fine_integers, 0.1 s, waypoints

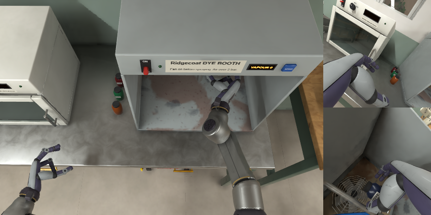R 754 -391 348, 97 22 -5, 22 -98 0, 72, tips 16 7 137, 27 95 138, 6 96 138, -11 30 87. L 531 250 181, 46 -78 -42, -86 -50 -1, 85, tips 16 0 137, 27 -102 138, 6 -102 138, -11 -31 88. Camera 260 -114 1123, 42 -5 -91, -13 -99 -1
75424,-39120,34813,-21542,-2439,-20571,7191,1642,695,13685,2652,9520,13778,550,9552,13793,-1088,3038,8742,53099,25005,18061,19721,-11413,12638,8529,1611,-39,13713,2717,-10232,13839,550,-10206,13821,-1088,-3056,8789

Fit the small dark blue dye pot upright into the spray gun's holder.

72435,-39639,35214,-21583,-2357,-20629,7249,1651,706,13688,2631,9546,13777,550,9576,13796,-1088,3038,8842,53143,24992,18085,19662,-11476,12603,8541,1622,22,13707,2767,-10245,13838,550,-10224,13822,-1086,-3038,8760
